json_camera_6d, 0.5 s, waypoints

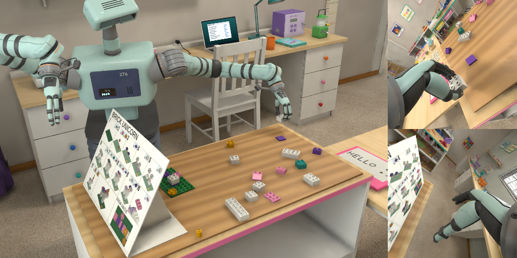R -407 -43 1159, 4 91 42, 14 41 -90, 81, tips 13 -10 103, 18 89 104, 3 89 105. L 390 -54 1704, 5 91 42, -50 -34 80, 28, tips 13 -20 104, 20 -60 106, 6 -61 105. Base. Camera 797, -4 -89 -45
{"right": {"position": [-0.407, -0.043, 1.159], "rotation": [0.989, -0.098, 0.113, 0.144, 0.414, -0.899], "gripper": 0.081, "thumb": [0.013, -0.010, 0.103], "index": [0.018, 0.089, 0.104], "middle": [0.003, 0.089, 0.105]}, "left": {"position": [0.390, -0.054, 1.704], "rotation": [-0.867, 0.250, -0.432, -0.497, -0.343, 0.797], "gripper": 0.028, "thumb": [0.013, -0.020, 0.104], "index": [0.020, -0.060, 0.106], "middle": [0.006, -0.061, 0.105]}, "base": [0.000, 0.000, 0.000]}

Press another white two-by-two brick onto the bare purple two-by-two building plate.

{"right": {"position": [-0.410, -0.041, 1.158], "rotation": [0.989, -0.101, 0.112, 0.144, 0.415, -0.899], "gripper": 0.081, "thumb": [0.013, -0.010, 0.103], "index": [0.018, 0.089, 0.104], "middle": [0.003, 0.089, 0.105]}, "left": {"position": [0.387, -0.055, 1.701], "rotation": [-0.867, 0.252, -0.431, -0.496, -0.343, 0.797], "gripper": 0.013, "thumb": [0.014, -0.026, 0.103], "index": [0.019, -0.058, 0.104], "middle": [0.005, -0.058, 0.104]}, "base": [-0.008, 0.013, -0.035]}
